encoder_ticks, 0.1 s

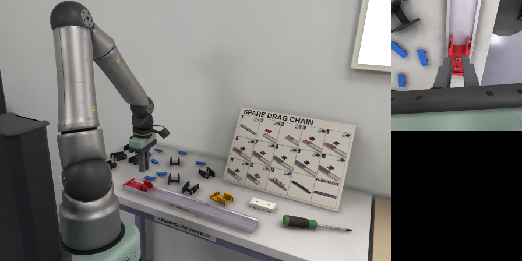R joints -60 18 -50 133 24 37 74, 384 93 95, 1 1 -100, -99 -14 -1, 17. Torso joints 530. Base. Camera -469 -567 603, 83 45 -32, 48 -88 2
1365,2257,1479,3561,2323,2468,2885,17,530,0,0,2048

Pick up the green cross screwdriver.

1412,2235,1483,3562,2280,2478,2778,17,530,0,0,2048
